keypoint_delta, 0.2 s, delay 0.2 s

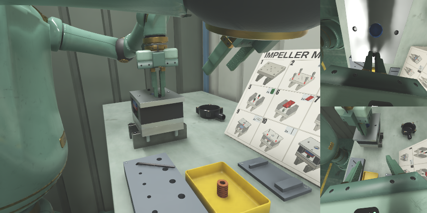R 128 39 418, -42 71 57, 81 0 58, 70. L -11 115 554, 0 100 0, 99 0 15, 9. Base. Camera 287, -2 27 96, 100 7 0

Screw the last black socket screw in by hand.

R500500500500500501499500501 L501501500490501492508501509 B500500500
